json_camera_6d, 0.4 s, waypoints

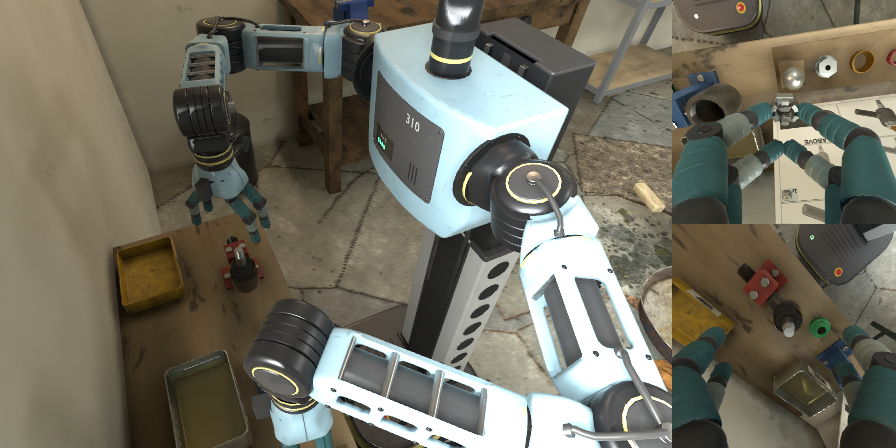R -187 -7 764, 0 69 72, 94 26 -24, 101, tips 19 -58 132, 19 59 132, -19 59 132, -19 -59 132. L -41 265 554, 0 69 72, 26 70 -67, 19, tips 19 18 131, 19 -17 131, -19 -7 127, -19 7 128. Base. Camera 778, 0 -69 -72
{"right": {"position": [-0.187, -0.007, 0.764], "rotation": [0.353, -0.678, 0.645, 0.936, 0.255, -0.244], "gripper": 0.101, "thumb": [0.019, -0.058, 0.132], "index": [0.019, 0.059, 0.132], "middle": [-0.019, 0.059, 0.132], "ring": [-0.019, -0.059, 0.132]}, "left": {"position": [-0.041, 0.265, 0.554], "rotation": [0.966, -0.187, 0.177, 0.257, 0.700, -0.667], "gripper": 0.019, "thumb": [0.019, 0.018, 0.131], "index": [0.019, -0.017, 0.131], "middle": [-0.019, -0.007, 0.127], "ring": [-0.019, 0.007, 0.128]}, "base": [0.000, 0.000, 0.000]}

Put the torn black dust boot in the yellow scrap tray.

{"right": {"position": [-0.185, 0.011, 0.776], "rotation": [0.353, -0.678, 0.645, 0.936, 0.255, -0.244], "gripper": 0.068, "thumb": [0.019, -0.041, 0.131], "index": [0.019, 0.042, 0.131], "middle": [-0.019, 0.042, 0.131], "ring": [-0.019, -0.042, 0.132]}, "left": {"position": [-0.041, 0.265, 0.554], "rotation": [0.966, -0.187, 0.177, 0.257, 0.700, -0.667], "gripper": 0.003, "thumb": [0.019, 0.009, 0.128], "index": [0.020, -0.003, 0.126], "middle": [-0.019, -0.005, 0.126], "ring": [-0.019, 0.004, 0.126]}, "base": [0.000, 0.000, 0.000]}
